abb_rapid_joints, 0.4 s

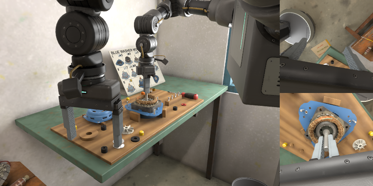R joints 104 39 -120 119 -67 -1 136, 453 -277 134, 0 0 -100, -53 85 0, 12. L joints 116 40 -120 129 -68 8 86, 421 269 204, 0 0 -100, 100 0 0, 96. Torso joints 767. Base. Camera 217 611 430, 27 -91 -32, -96 -28 -1
T_ROB_R: MoveAbsJ [103.9,38.9,-119.6,119.2,-66.9,-0.7,135.6], vmax, fine, tool0;
T_ROB_R: g_MoveTo 11.5;
T_ROB_L: MoveAbsJ [116.0,39.6,-120.2,129.3,-67.5,7.5,85.9], vmax, fine, tool0;
T_ROB_L: g_MoveTo 96.0;
Set_torso [766.9];
Set_base [0.0,0.0,0.0];

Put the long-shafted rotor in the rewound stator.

T_ROB_R: MoveAbsJ [103.5,38.7,-119.6,118.9,-66.8,-0.8,135.5], vmax, fine, tool0;
T_ROB_R: g_MoveTo 32.5;
T_ROB_L: MoveAbsJ [115.9,39.7,-120.2,129.3,-67.5,7.5,85.8], vmax, fine, tool0;
